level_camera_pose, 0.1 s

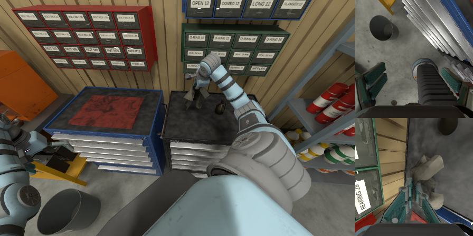R 116 393 584, -4 81 58, 5 58 -81, 5. L -506 480 190, 0 100 0, 76 0 65, 120. Camera 609, 0 76 65, 100 0 0
R529598396496581558505558419005 L374620297500600500576500565120

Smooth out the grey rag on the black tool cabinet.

R528602391496586551507551414005
